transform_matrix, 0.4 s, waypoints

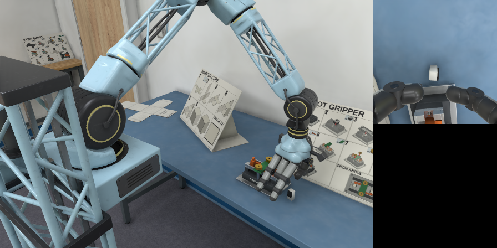R 540 -347 81, 0 0 -100, -96 29 0, 29, tips 0 -27 158, 30 125 157, 0 25 159, -30 122 159. Base. Camera -289 -628 717, 67 60 -44, 64 -77 -6
matrix: -0.289 -0.957 0.003 0.540 -0.957 0.289 0.002 -0.347 -0.003 -0.002 -1.000 0.081; gripper: 0.029; thumb: 0.000 -0.027 0.158; index: 0.030 0.125 0.157; middle: 0.000 0.025 0.159; ring: -0.030 0.122 0.159
base: 0.000 0.000 0.000

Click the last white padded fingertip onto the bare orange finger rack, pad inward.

matrix: -0.297 -0.955 0.003 0.541 -0.955 0.297 0.001 -0.348 -0.002 -0.003 -1.000 0.059; index: 0.030 0.124 0.157; ring: -0.030 0.125 0.157
